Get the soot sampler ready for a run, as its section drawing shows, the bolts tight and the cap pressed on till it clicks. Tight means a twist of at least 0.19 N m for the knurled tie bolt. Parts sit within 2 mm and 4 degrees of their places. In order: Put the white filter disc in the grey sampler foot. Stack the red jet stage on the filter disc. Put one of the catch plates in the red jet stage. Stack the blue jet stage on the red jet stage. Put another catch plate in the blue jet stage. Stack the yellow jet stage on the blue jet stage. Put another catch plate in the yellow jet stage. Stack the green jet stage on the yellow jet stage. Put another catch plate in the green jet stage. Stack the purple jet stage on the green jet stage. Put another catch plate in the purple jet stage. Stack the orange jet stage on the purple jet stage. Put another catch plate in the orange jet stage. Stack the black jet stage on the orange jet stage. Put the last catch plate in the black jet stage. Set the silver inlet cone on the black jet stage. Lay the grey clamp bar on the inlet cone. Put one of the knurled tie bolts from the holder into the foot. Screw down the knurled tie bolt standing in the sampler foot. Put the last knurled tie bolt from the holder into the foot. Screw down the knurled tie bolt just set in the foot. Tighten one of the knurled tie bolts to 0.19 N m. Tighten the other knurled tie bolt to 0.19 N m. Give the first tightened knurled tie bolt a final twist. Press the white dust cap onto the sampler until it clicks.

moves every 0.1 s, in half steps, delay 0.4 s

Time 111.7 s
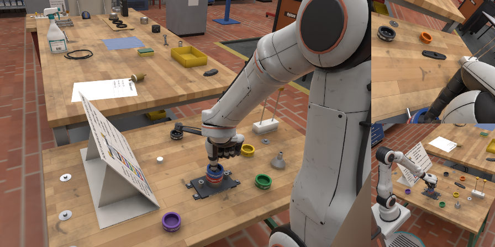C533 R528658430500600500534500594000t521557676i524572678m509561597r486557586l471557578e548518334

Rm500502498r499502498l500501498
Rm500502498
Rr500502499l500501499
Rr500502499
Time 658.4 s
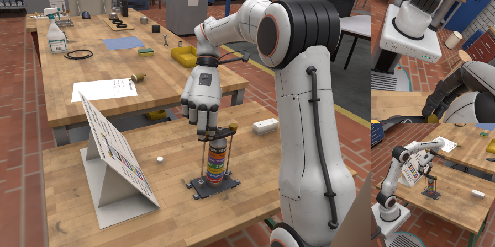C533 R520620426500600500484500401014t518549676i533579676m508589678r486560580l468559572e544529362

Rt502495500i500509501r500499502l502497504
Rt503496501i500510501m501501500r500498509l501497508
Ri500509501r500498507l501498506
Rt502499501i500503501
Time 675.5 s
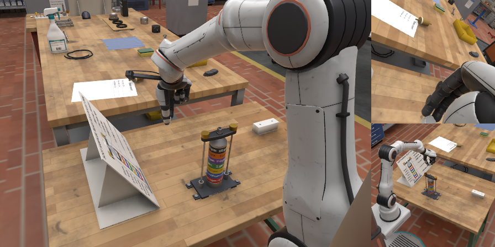C533 R486624454500600500500500600015t521546677i533581678m509584678r486561580l469560572e542520339

R568454458497486499500
R573460458499486498500
R577476457499486498500
R577494457497488499500
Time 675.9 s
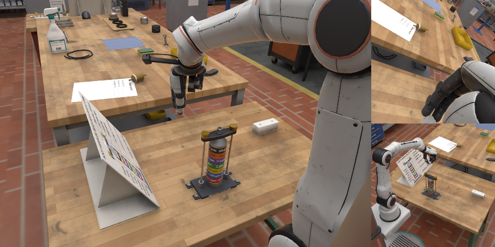C533 R498610446500600501491499600015t521546677i533581678m509584678r486561580l469560572e551516326

R576508460497490499500
R566516466497492499500
R550524475497494499500
R531528485499496498500
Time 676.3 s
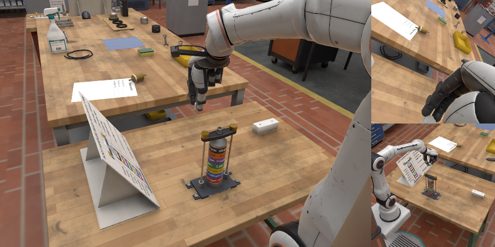C533 R513602437500600501481499598015t521546677i533581678m509584678r486561580l469560572e557516311

R514528492
R505520497
R502512499
hold
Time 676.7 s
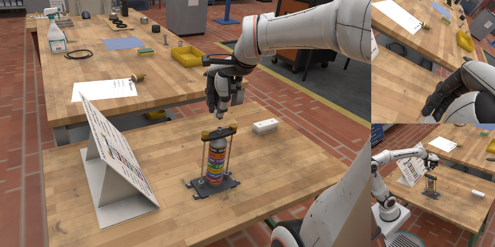C533 R526604430500600501475499597015t521546677i533581678m509584678r486561580l469560572e558517301

hold
hold
R500504500
R502508499
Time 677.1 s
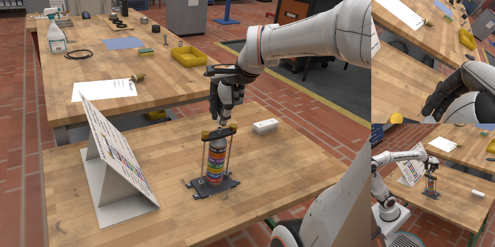C533 R528609429500600500474500597015t521546677i533581678m509584678r486561580l469560572e558517301

R502512499
R501512497
R501512497
R501510497
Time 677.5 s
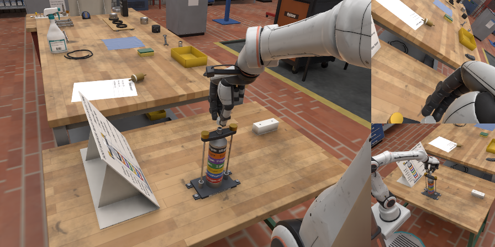C533 R528610429501600500474500597015t521546677i533581678m509584678r486561580l469560572e558517302

hold
hold
hold
R500500500
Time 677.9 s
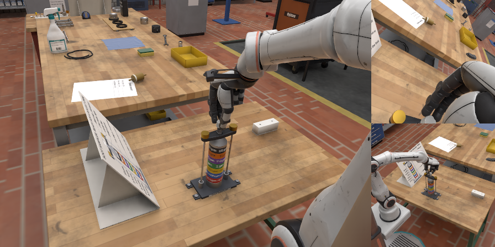C533 R528612429501600500474500597015t521546677i533581678m509584678r486561580l469560572e558517302

R500504500
R502506499
R502504499
R500504500
R500504500
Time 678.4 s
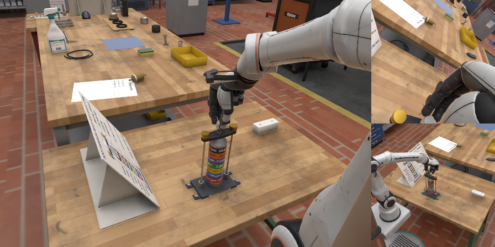C533 R528613429501600500474500597015t521546677i533581678m509584678r486561580l469560572e558517302

R499506498
R501504497
R502504499
R500504500
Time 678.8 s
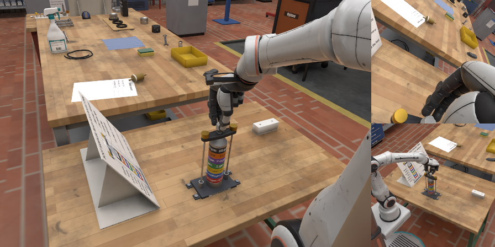C533 R528614429501600500474500597015t521546677i533581678m509584678r486561580l469560572e557517303

hold
hold
hold
Rt501519494i499493497m499489495
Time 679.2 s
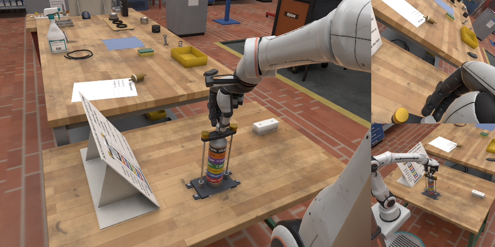C533 R528615429501600500474500597015t521546677i533581678m509584678r486561580l469560572e557517303

Rt502528491i498488496m499485493
R502500499t502529490m499484493
R502502499i498489496
R500504500
R500504500
